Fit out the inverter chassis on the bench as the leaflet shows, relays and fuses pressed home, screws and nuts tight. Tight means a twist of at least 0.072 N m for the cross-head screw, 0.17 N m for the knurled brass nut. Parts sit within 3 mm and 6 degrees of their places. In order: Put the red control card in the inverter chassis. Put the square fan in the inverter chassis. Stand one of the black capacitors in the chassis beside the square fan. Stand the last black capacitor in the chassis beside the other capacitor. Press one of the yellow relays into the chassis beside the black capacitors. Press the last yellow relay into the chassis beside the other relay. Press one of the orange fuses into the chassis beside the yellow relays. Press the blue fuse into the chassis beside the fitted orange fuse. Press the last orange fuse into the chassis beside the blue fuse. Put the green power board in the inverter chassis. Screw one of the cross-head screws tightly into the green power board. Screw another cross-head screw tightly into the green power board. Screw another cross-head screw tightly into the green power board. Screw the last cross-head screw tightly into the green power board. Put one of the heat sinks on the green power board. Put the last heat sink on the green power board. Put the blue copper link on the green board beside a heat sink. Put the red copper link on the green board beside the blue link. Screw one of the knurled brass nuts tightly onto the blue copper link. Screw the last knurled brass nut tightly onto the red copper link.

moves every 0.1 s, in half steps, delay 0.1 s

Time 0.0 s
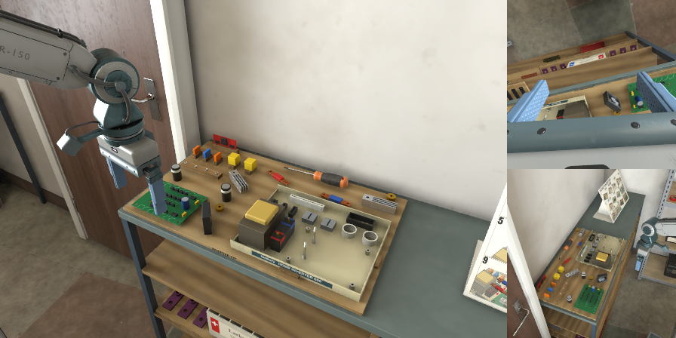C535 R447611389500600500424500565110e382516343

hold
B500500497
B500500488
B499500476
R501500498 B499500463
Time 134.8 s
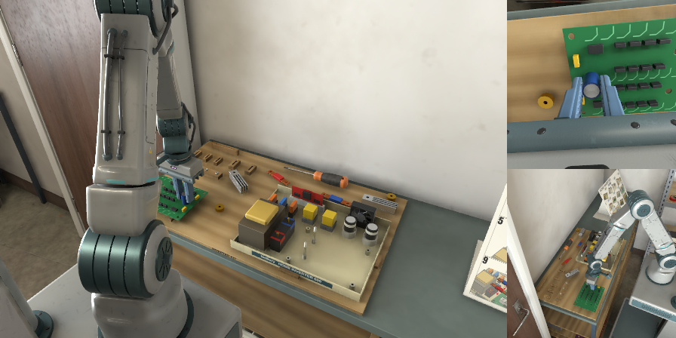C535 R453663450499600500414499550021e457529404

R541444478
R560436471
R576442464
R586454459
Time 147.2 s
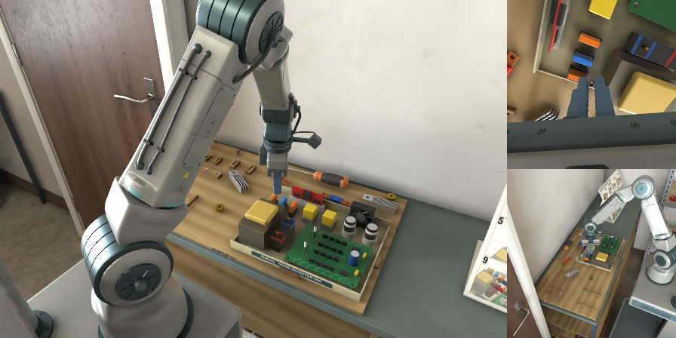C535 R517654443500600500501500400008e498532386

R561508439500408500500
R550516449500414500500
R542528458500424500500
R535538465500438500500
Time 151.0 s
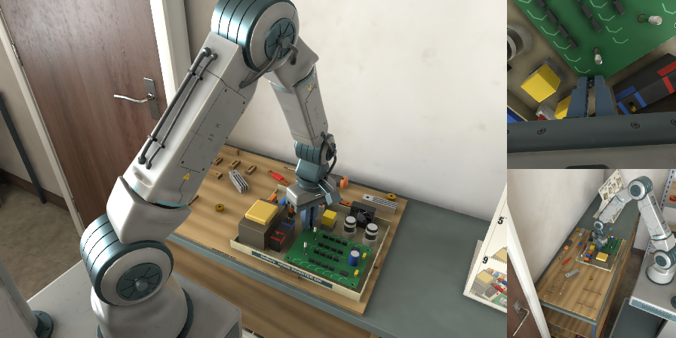C535 R533667427499600500407500462008e502536388

R501504498500622500500
R501504498500620500500
R501504498500620500500
R501504498500622500500
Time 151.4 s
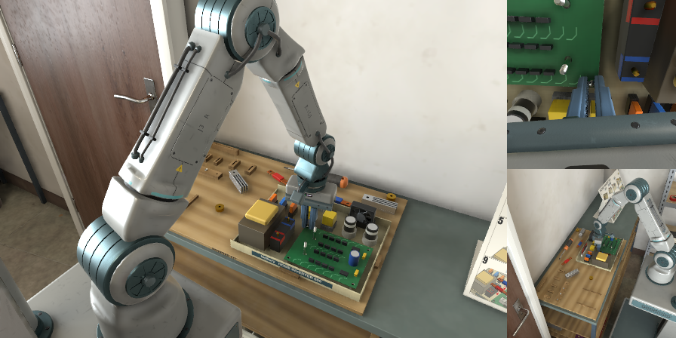C535 R532668427500600500412500548008e495536395

R501504498500622500500
R500504500500622500500
R500504500500620500500
R500504500500620500500
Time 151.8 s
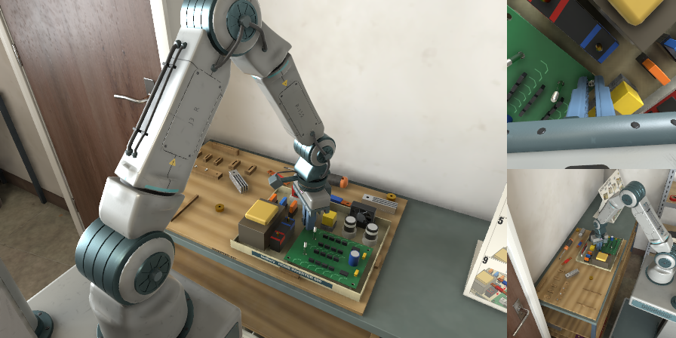C535 R532668427500600501483499599008e489536402

R500502500500622500500
R500502500500622500500
R500504500500620500500
R500504500500620500500
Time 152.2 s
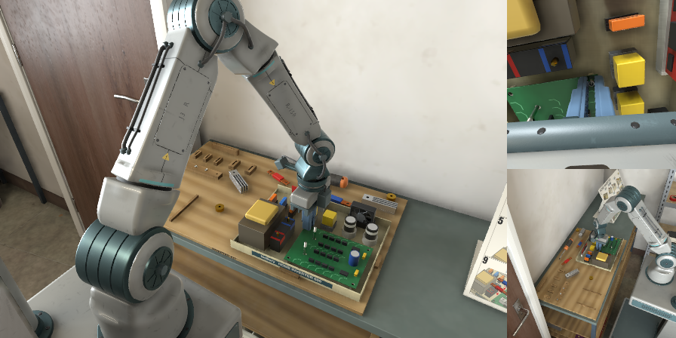C535 R533668428500600500566499575008e482539409

R500504500500622500500
R500504500500622500500
R500504500500620500500
R501504498500620500500
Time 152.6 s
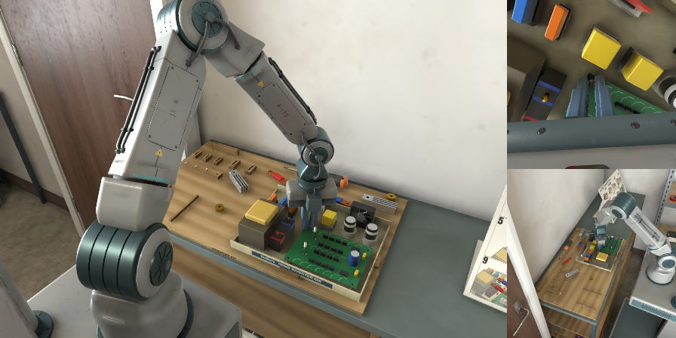C535 R533668428500600500600500495008e476543417

R501504498500622500500
R501504498498614499500
R503504499498572499500
hold
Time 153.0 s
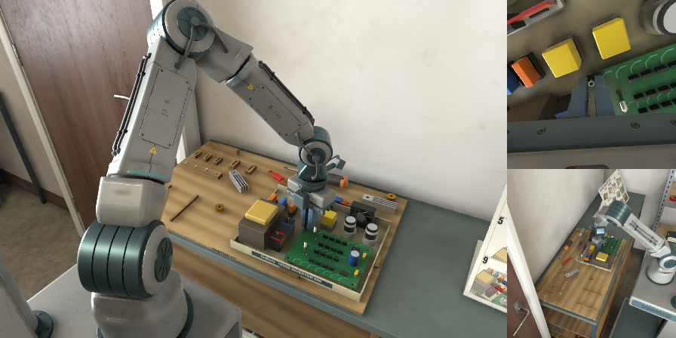C535 R533668427500600500561500420008e469548424

hold
hold
R500504500500500500514
R500504500500500500508
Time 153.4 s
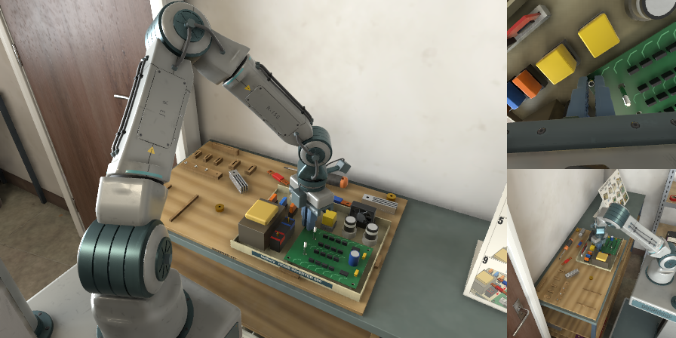C535 R533668427500600500551500414008e468549425

hold
hold
R501496498500474500500
R501490498500426500500
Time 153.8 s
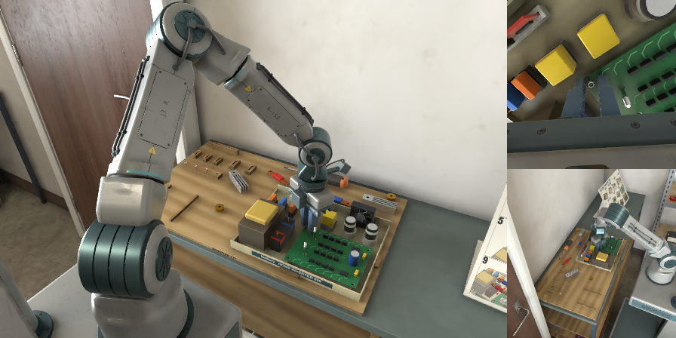C535 R534668427500600500551500414016e469549425

R501488498500392500500
R500494500500382500500e524472468
R500498500500382500500
R500500500500380500500
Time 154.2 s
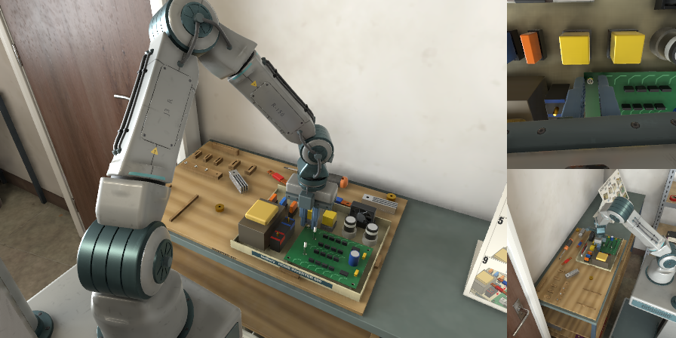C535 R534667427501600500594499466016e473544419

R500500500500380500500
R500498500500382500500
R500498500500382500500
R498500499499380502500
